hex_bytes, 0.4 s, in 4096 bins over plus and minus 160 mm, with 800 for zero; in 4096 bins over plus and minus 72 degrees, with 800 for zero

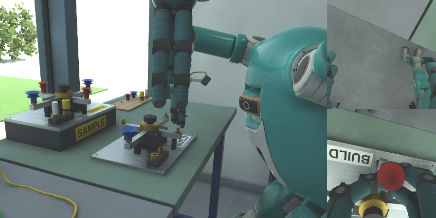R 50 236 746, 1 100 -9, -11 -9 -99, 0, tips 0 0 141, 12 14 147, -12 -4 140. L 12 62 361, 0 100 0, 4 0 100, 126, tips 0 75 145, 12 -74 147, -12 -74 147. Base. Camera 1150, 1 26 96, 100 -3 0

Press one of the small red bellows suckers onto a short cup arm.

8028077AC800800800FED80083A7E08007C67EA8007D67ED800800800800800800000800800800800800800800800800800800800
